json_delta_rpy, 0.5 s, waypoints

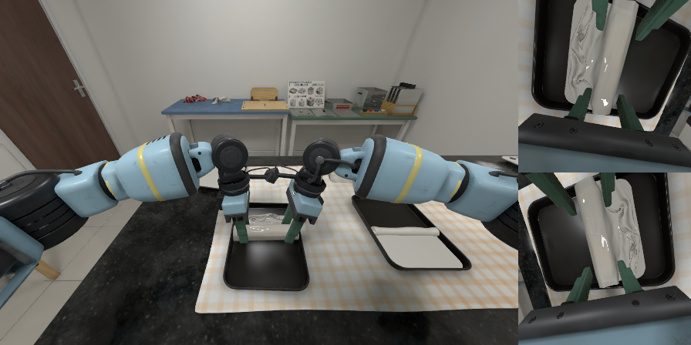R 490 -73 26, -17 27 -95, 98 1 -18, 46. L 488 38 28, -17 -12 -98, -98 -1 18, 46. Base. Head 0 35. Camera 212 0 401, 82 0 -57, 0 -100 0

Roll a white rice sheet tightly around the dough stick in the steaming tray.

{"right": {"position": {"x": 0.0, "y": 0.0, "z": 0.1}, "grip": 0.36}, "left": {"position": {"x": 0.0, "y": -0.1, "z": 0.1}, "grip": 0.35}, "base": {"forward": 0.0, "left": -0.2, "turn_left": 0.0}}
